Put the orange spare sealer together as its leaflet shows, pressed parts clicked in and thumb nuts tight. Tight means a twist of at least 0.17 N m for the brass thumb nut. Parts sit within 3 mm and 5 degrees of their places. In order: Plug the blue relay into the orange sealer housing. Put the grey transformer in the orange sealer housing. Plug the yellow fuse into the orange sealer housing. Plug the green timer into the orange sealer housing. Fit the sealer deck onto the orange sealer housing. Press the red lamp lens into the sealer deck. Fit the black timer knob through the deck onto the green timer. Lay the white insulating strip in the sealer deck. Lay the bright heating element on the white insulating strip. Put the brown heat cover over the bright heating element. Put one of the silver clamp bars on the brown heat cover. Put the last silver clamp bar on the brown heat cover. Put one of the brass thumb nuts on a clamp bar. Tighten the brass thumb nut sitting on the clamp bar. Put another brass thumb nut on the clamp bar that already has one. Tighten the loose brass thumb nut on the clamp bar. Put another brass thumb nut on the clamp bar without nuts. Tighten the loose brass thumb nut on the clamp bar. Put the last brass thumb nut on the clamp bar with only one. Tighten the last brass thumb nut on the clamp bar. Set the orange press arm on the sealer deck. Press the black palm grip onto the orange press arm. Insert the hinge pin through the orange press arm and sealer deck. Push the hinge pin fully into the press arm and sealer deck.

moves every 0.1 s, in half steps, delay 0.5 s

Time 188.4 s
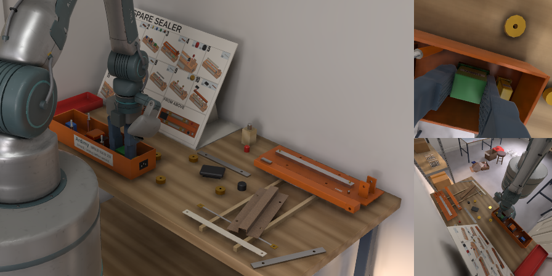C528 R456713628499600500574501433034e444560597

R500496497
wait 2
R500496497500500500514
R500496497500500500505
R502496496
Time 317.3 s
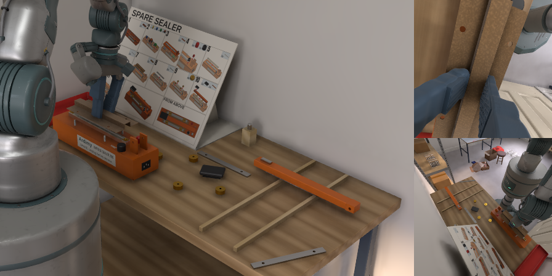C528 R434694646488598487432482428019e429555598

hold
hold
hold
hold
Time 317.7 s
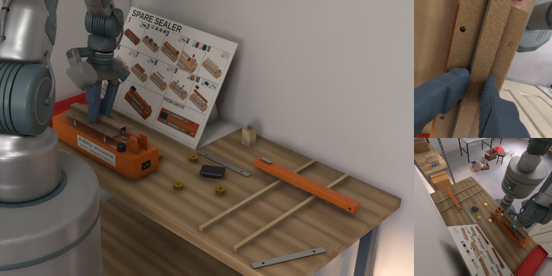C528 R432696647488598487433483428019e429556599

R502496496
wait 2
R499498496
hold
R499502496
R500508497
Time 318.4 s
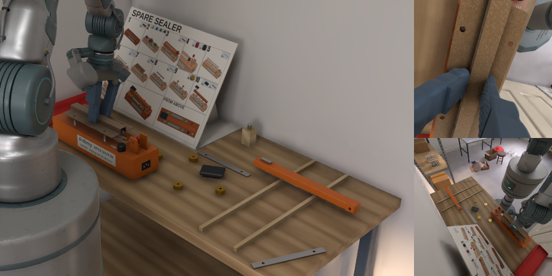C528 R432696647488598487433483428019e429556599

R499510496
hold
hold
hold
R499500498
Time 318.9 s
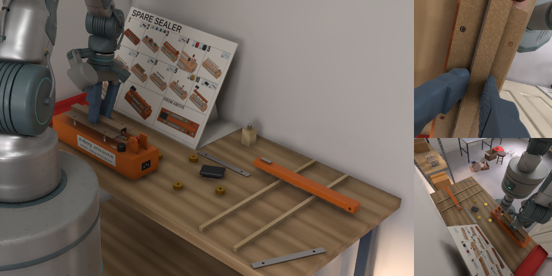C528 R433697647488598487433483428019e430557599

R500502500
R502504499
R500506497
R500508497
R499508498
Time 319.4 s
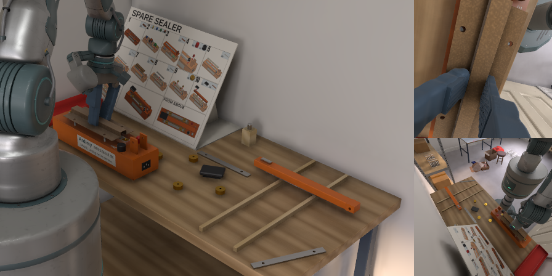C528 R432698646488598487433483428019e430557600

R499506498
R499506498
R499504498
R500502497
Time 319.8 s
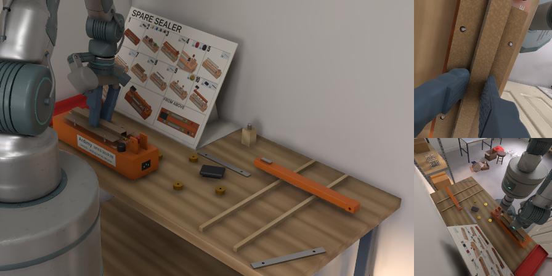C528 R433700647488598487433483428019e430559601

R500500497
hold
hold
R499498498500502500515
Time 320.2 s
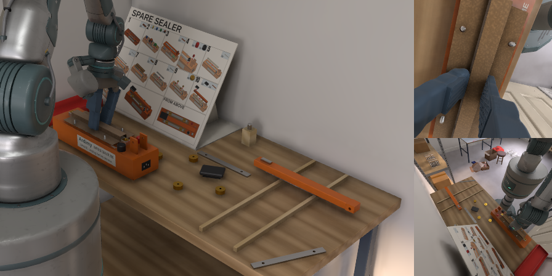C528 R432702647488598487433483428019e430560602

R499498498500502500506
R500498497
hold
hold
